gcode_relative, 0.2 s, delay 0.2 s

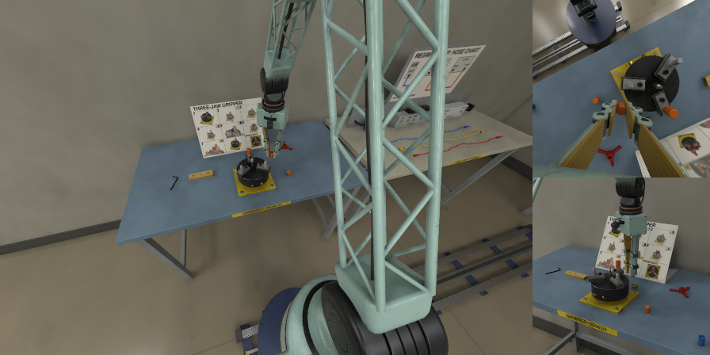R 716 -16 168, 2 -1 -100, 55 84 1, 22. Camera 56 190 745, 65 -17 -74, -26 -97 0

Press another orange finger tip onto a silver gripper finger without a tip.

G91 G1 X-13.1 Y13.0 Z9.0 A-0.1 B0.0 C1.0 S0.3
